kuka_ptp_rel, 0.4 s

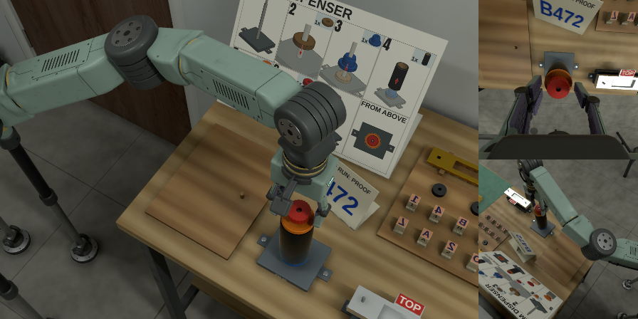R joints -18 110 84 52 77 107 72, 850 -100 195, -1 1 -100, 95 -32 -1, 58. Torso joints 582. Camera 871 -544 1005, -14 54 -83, 98 19 -4

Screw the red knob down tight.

PTP_REL {A1 0.06, A2 0.53, A3 1.26, A4 -0.31, A5 -1.38, A6 -0.48, A7 -26.34}
